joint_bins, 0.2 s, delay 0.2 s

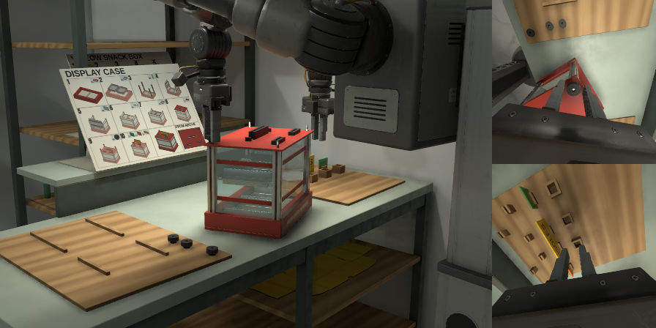R joints 100 24 -123 64 -68 21 41, 642 -318 147, 0 0 -100, -100 0 0, 20. L joints 113 28 -113 115 -71 14 70, 482 202 229, 0 0 -100, 97 -24 0, 35. Torso joints 806. Base. Camera -587 957 454, 76 -61 -22, -63 -78 0

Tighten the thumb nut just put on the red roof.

127 127 128 127 129 128 128 47 124 130 131 127 126 127 207 81 131 128 128 128
